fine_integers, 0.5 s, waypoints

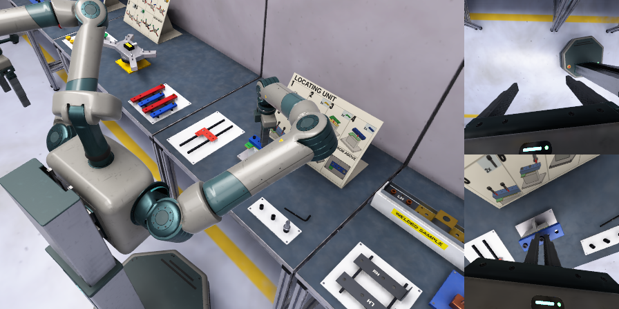R 609 -170 126, 1 1 -100, -68 -73 -1, 12. L 78 571 315, 0 0 -100, 0 -100 0, 128. Base. Camera -199 -664 1069, 53 43 -73, 63 -78 0
60911,-17042,12613,-29114,11517,-139,1207,7813,57121,31543,31403,3,-35,12800,0,0,0

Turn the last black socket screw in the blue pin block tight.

60629,-17015,12610,-17748,25907,-1,0,7779,57187,31518,31412,-1,-36,12800,-8,-12,5
